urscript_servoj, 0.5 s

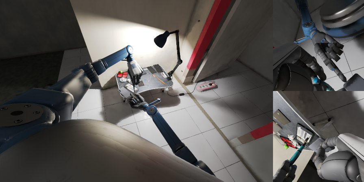R joints 24 -2 -58 67 85 -18 111, 654 372 364, 32 87 37, 13 35 -93, 0, tips 46 111 135, 41 156 173, 7 57 91, -14 54 83, -31 53 78. L joints 55 37 -53 50 96 -101 -113, 743 400 391, -4 -4 -100, 50 86 -5, 5, tips 21 -54 177, 34 -81 178, 9 -81 178, -14 -61 79, -32 -60 72. Torso joints 6. Camera 125 39 1115, 57 30 -76, 47 -88 0
servoj([0.4127, -0.0314, -1.0066, 1.1711, 1.4832, -0.3182, 1.9289]) # right
rq_move(255) # right
set_thumb([0.046, 0.111, 0.135]) # right
set_index([0.041, 0.156, 0.173]) # right
set_middle([0.007, 0.057, 0.091]) # right
set_ring([-0.014, 0.054, 0.083]) # right
set_little([-0.031, 0.053, 0.078]) # right
servoj([0.9672, 0.6522, -0.9176, 0.8780, 1.6815, -1.7585, -1.9702]) # left
rq_move(245) # left
set_thumb([0.021, -0.054, 0.177]) # left
set_index([0.034, -0.081, 0.178]) # left
set_middle([0.009, -0.081, 0.178]) # left
set_ring([-0.014, -0.061, 0.079]) # left
set_little([-0.032, -0.060, 0.072]) # left
set_torso([0.006])

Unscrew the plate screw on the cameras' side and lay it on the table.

servoj([0.4105, -0.0323, -1.0039, 1.1701, 1.4911, -0.3184, 1.9168]) # right
set_thumb([0.046, 0.112, 0.135]) # right
set_index([0.041, 0.156, 0.172]) # right
set_middle([0.007, 0.057, 0.090]) # right
set_little([-0.031, 0.053, 0.077]) # right
servoj([0.9673, 0.6505, -0.9177, 0.8742, 1.6780, -1.7564, -1.9746]) # left
rq_move(255) # left
set_thumb([0.022, -0.069, 0.172]) # left
set_index([0.032, -0.073, 0.175]) # left
set_middle([0.008, -0.075, 0.175]) # left
set_little([-0.031, -0.060, 0.072]) # left
